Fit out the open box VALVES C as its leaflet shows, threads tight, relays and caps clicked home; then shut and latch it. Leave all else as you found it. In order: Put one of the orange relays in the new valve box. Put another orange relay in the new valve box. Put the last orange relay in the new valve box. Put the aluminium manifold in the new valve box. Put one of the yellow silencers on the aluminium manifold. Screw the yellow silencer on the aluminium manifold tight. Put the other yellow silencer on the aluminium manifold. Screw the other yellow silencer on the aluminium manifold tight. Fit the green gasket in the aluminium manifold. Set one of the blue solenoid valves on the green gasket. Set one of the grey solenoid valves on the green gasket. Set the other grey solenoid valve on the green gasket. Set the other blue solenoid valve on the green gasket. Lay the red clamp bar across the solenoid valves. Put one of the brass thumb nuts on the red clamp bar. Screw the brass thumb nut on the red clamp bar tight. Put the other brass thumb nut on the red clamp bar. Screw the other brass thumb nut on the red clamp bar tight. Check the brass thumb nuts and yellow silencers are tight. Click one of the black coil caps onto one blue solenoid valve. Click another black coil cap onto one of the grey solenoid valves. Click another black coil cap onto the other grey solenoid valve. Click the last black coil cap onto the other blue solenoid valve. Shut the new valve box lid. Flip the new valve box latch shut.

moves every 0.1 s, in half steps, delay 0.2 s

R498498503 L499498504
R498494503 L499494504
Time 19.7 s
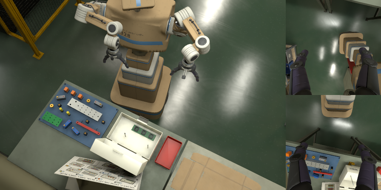C564 R457876487500600500596500473126t500426646i500574647e419806527 L556851450500600500404500527126t500575646i500426647e553793506

R499486504e503490500 L498486503e502492497
R499476504e501480498 L499476504e498480496
R498468503e501470498 L499466504e499470494
R498458503e504462501 L498458503e504464495
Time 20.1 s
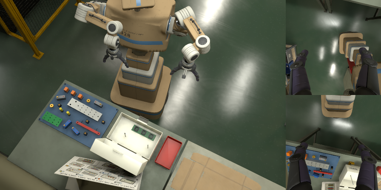C564 R457874487500600500596500473126t500426646i500574647e420805527 L557849450500600500404500527126t500575646i500426647e554792506

R499450504e508458503 L498450503e514462495
R499444504e511454506 L499442504e527460498
R499448502e508456503 L499446504e518460496
R499452504e506458502 L499452504e509462494
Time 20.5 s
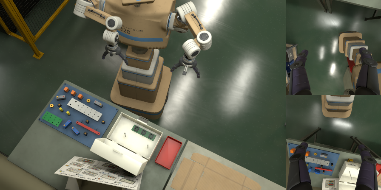C564 R457864487500600500596500473126t500426646i500574647e420797527 L556840450500600500404500527126t500575646i500426647e555784506

R498458503e503462500 L496458502e499462494
R498456503e504460501 L498454503e504462495
R498458503e503460500 L498456503e501462496
R499456504e503460500 L499456504e501462496
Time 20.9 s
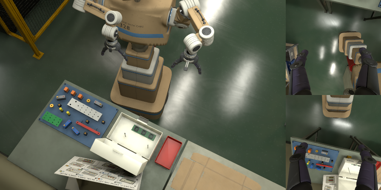C564 R457854487500600500596500473126t500426646i500574647e421787528 L557830450500600500404500527126t500575646i500426647e558774506

R499456504e503460500 L499456504e502462494
R499456504e504460498 L498456503e504462495
R498456503e504462498 L498458503e502462494
R498458503e504462498 L499458504e502462494
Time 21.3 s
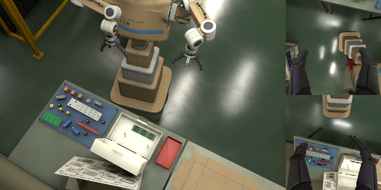C564 R457845487500600500596500473126t500426646i500574647e421777528 L557820450500600500404500527126t500575646i500426647e558765506

R498456503e504460501 L499454504e504462495
R499456504e504458501 L498454503e506460495
R499458504e503460500 L498456503e502462494
R498456503e504460498 L499456504e502462494
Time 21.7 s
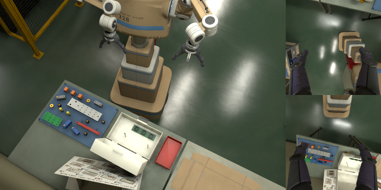C564 R457835487500600500596500473126t500426646i500574647e421768529 L557811450500600500404500527126t500575646i500426647e558756506

R498456503e502460497 L499456504e499462494
R498462503e499464494 L499462504e492462494
R498468503e495466494 L496468505e482462494
R498480506e498478496 L496478505e488476493
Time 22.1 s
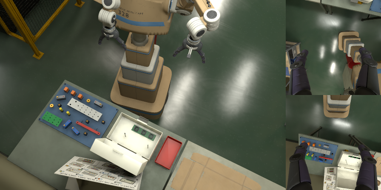C564 R457826487500600500596500473126t500426646i500574647e422759529 L557802450500600500404500527126t500575646i500426647e558746506

R499490504
R499496504
hold
hold
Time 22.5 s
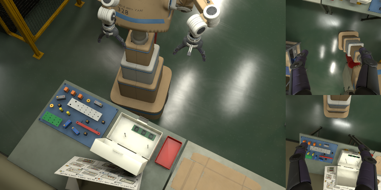C564 R457823487500600500596500473126t500426646i500574647e421753528 L556798450500600500404500527126t500575646i500426647e556740506

hold
hold
R498496503 B502501501
B506504502
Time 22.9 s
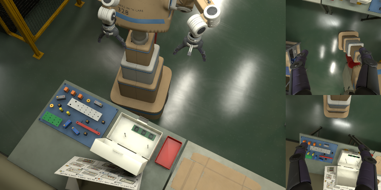C564 R457823487500600500596500473126t500426646i500574647e421753528 L557798450500600500404500527126t500575646i500426647e556741506

B510507503
B515509505
B520512507
B524515508
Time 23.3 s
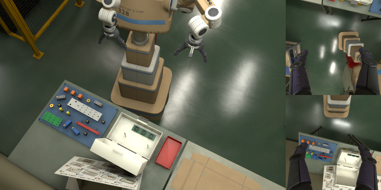C564 R459823483500600500596500473126t500426646i500574647e422753525 L558798447500600500404500527126t500575646i500426647e557741503

B528518509
B532521510
B535523512
B537524513
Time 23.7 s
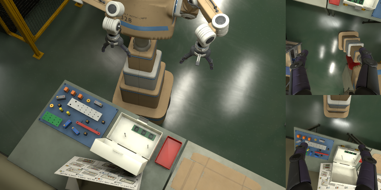C564 R464823470500600500597500476126t500426646i500574647e427753511 L565798436500600500403500524126t500575646i500426647e562741493

B539525513
B541527514
B543528514
B543528514
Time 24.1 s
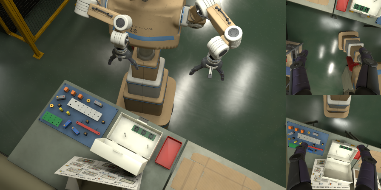C564 R475823449500600500598500480126t500426646i500574647e435753491 L576798420500600500402500520126t500575646i500426647e571741477

B543528514
B542527514
B541527514
B540526514
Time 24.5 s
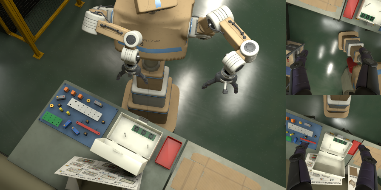C564 R487823427500600500599500484126t500426646i500574647e445753467 L590798401500600500401500516126t500575646i500426647e581741459

B539525513
B536523512
B533521511
B529519510
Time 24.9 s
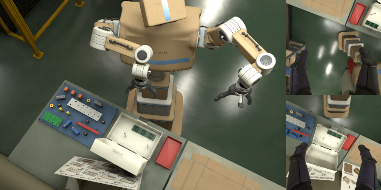C564 R498823407500600500599500488126t500426646i500574647e455753445 L603798386500600500401500512126t500575646i500426647e592740443

B525517508
B521513507
B517510506
B512508504
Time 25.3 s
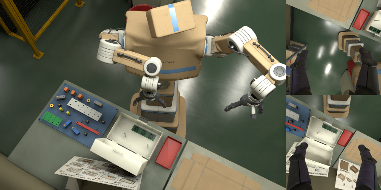C564 R508823394500600500600500491126t500426646i500574647e463753429 L612798375500600500400500509126t500575646i500426647e600740432

B507505502
hold
hold
hold
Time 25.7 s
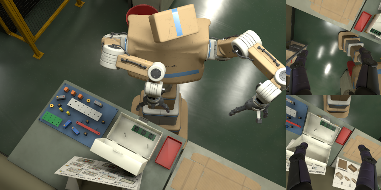C564 R511823388500600500600500492126t500426646i500574647e467753422 L616798371500600500400500508126t500575646i500426647e604740427

hold
hold
hold
hold
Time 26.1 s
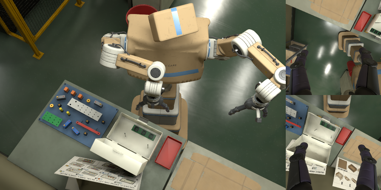C564 R511823389500600500600500492126t500426646i500574647e467753422 L615798372500600500400500508126t500575646i500426647e604741427

hold
R494500505t500501500i500499500
R473518510500502500500t500512500i500488500e471502496
R449538514500504500500e438500496
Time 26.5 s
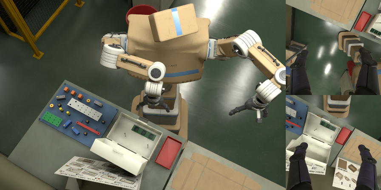C564 R511823389500600500600500492126t500426646i500574647e467753422 L616798372500600500400500508126t500575646i500426647e604741427

R424554521500506500500t500511499i500489499e414500501
R407568527500506500500t500507499i500490499e403512499
R403572529501506498500t500506500i500489500e402528494
R404572528501508498500t500506500i500488500e406538495
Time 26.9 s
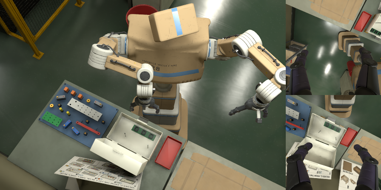C564 R498833392499600500599501488106t500439646i500561647e455753422 L615798372500600500400500508126t500575646i500426647e604741427

R403574529500508500500t500506500i500488500
R406572529500506500500t500507500i500488500
R401574528500508500500t500507500i500488500
R401574528499508502500t500508500i500488500
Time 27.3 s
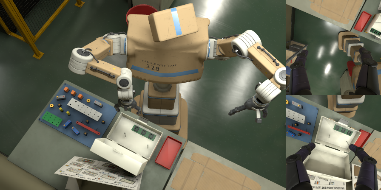C564 R477850397500600500599500483084t500446646i500547647e433761421 L615798372500600500400500508126t500575646i500426647e604741426

R404572528500506503500t500508500i500488500
R407572527502506501500t500508500i500488500
R404574528499508502500t500508500i500489500
R402574527499508502500t500511500i500495500
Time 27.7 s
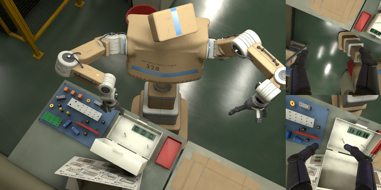C564 R456866403500600501598500478061t500456646i500533647e415773426 L615798372500600500400500508126t500575646i500426647e604741426

R405572526499508502500t500512500i500495500
R406570529499508502500t500512500
R407562540499508502500t500502500i500494499e445564579
R406554555499508502500t500511497i500480494e452570594
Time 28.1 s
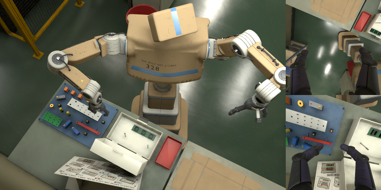C564 R434884408501600501596500472040t500468646i500525647e399787437 L615798372500600500400500508126t500575646i500426647e604741426

R409542571499510502500t500503499i500496499
R414530581499510502500t500513497i500487496
R419524587499510502500t500499502i500511503
R420522590499510502500e497534620
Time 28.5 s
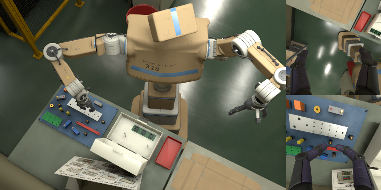C564 R414895422501600500594499466020t500477644i500514644e388801458 L615798372500600500400500508126t500575646i500426647e604741427

R421522588499510502500t500495502e508514606
R417522590500512503500e515498596
R416522592500512503500e520500583
R417522590500510503500
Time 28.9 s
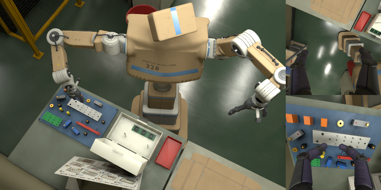C564 R395901441501600500591499459030t500476646i500522646e387808486 L615798372500600500400500508126t500575646i500426647e604741426

R426520585499510502500
R430518580499510502500
R447514560500506503500
R468508539500504503500
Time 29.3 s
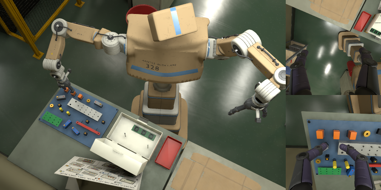C564 R377907460501600500587499451031t500476646i500523647e392808502 L615798372500600500400500508126t500575646i500426647e605741426

R487502518
R498498506
hold
hold
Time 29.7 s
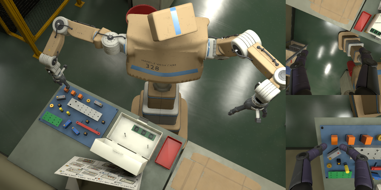C564 R370909467500600500586500449031t500476646i500523647e393807505 L615798372500600500400500508126t500575646i500426647e605741426

hold
hold
hold
R504494501
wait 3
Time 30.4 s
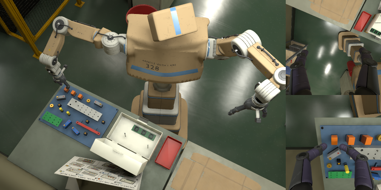C564 R371908467500600500586500449031t500476646i500523647e394807506 L615798372500600500400500508126t500575646i500426647e605741426

R504512501500496500500e498508493
R506526499500492500500e497512490
R504530501e494512485
R504528501500498500500t500506500i500494500e495512486
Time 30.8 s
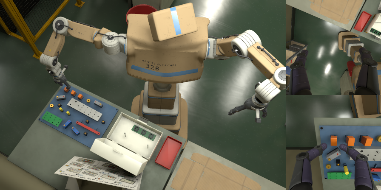C564 R371911467500600500587500451031t500476646i500523647e393808505 L615798372500600500400500508126t500575646i500426647e605741426

R503526502t500503499i500496499e495510486
R502522501t500513496i500481494
R502510501t500505500i500495500
Rt500502501
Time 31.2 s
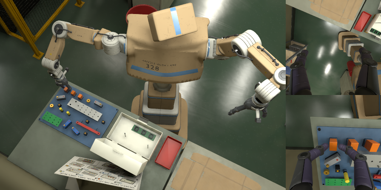C564 R371918467500600500588500452023t500480646i500519646e392810502 L615798372500600500400500508126t500575646i500426647e605741426

Rt500507498i500489496
Rt500519490i500471484
Rt500528484i500460474
Ri500462475
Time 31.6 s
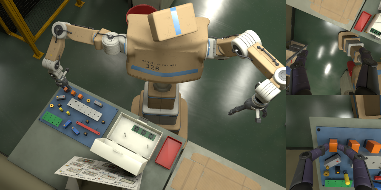C564 R371918467500600500588500452016t500483646i500515646e392811501 L615798372500600500400500508126t500575646i500426647e605741426

Rt500528485i500460475
Rt500527485
R503492502
R504468501
R510444493
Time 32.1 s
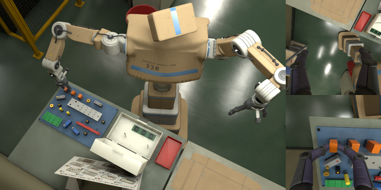C564 R371919467500600500588500452013t500485644i500514645e392811501 L615798372500600500400500508126t500575646i500426647e605741426

R538440466
R567446438
R579460422
R584470415
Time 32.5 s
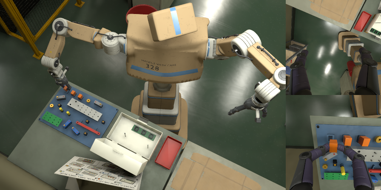C564 R375909463500600499588500452013t500485644i500514645e393808504 L615798372500600500400500508126t500575646i500426647e605741426

R585474417
R586474419
R583474420
R584474418
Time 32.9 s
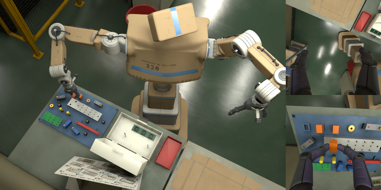C564 R393902445499600500588500452013t500485644i500514645e389807492 L615798372500600500400500508126t500575646i500426647e605741426

R585474417
R587474418e510484374
R589474419e524478372 Le501500498
R586476422
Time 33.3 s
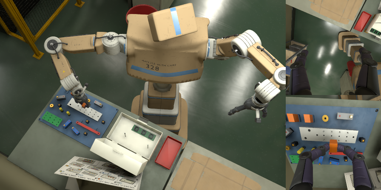C564 R411897427499600500588500452013t500485644i500514645e387806468 L615798372500600500400500508126t500575646i500426647e604741426

R595480431
R603484443e560482387
R612490454e572480391
R613494463e579486402
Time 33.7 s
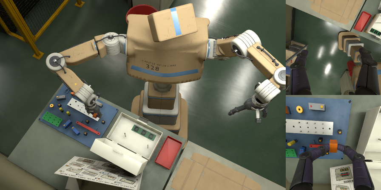C564 R430893409500600500588500452013t500485644i500514645e394802441 L615798372500600500400500508126t500575646i500426647e604741426

R614496468e586494412
R618498469e594498418
R618498469
R616498470
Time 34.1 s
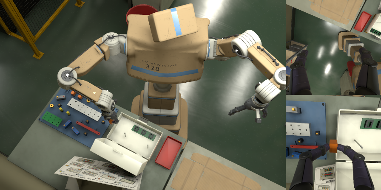C564 R455892400500600500588500452013t500485644i500514645e412799419 L615798372500600500400500508126t500575646i500426647e604741427

R614498471e606494452
R617496471e615486461
R614496468e613496473
R611502469e613508483
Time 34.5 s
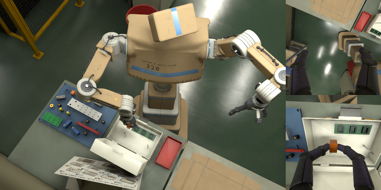C564 R481892393500600500588500452013t500485644i500514645e435799405 L615798372500600500400500508126t500575646i500426647e604740426

R592522477
R572542481
R537546491
R510540497
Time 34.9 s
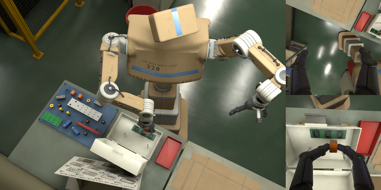C564 R505894386499600501588501452013t500485644i500514645e460800401 L616798372500600500400500508126t500575646i500426647e604741427

R496522502
hold
R496498502498500499500
R498498503
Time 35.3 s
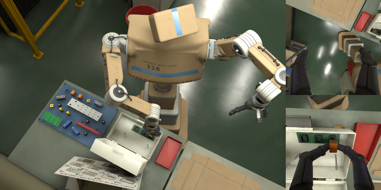C564 R510903384500600500588500452013t500485644i500514645e466807401 L615798372500600500400500508126t500575646i500426647e604741427

R498498503498500499500
R495502506494500495500
R494506508486502492500
R493506510483502490500
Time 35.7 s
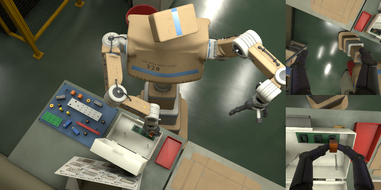C564 R510903384500600499588499452013t500485644i500514645e466807401 L616798372500600500400500508126t500575646i500426647e605741427

R493506510483500490500
R494506508483500490500
R496506509482500491500
R496506509483500490500
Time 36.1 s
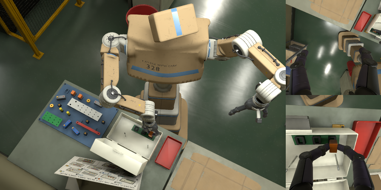C564 R509905385507599488587488452013t500485644i500514645e458809401 L615798372500600500400500508126t500575646i500426647e605741427

R496506509483498490500
R494506508486500492500
R495506506492500497500
R498502506496500499500e504500501
